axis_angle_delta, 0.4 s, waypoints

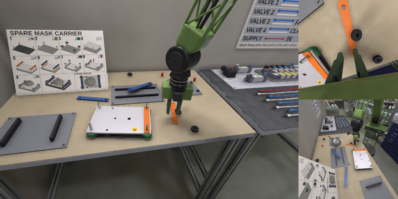R 716 -16 31, 0 0 -100, -80 -60 0, 28. Base. Camera 500 435 446, 49 -65 -58, -77 -64 6

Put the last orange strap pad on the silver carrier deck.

position: -0.7 -2.0 -0.5; rotation: -0.86 0.28 -0.42 0.4
base: 0.0 0.0 0.0
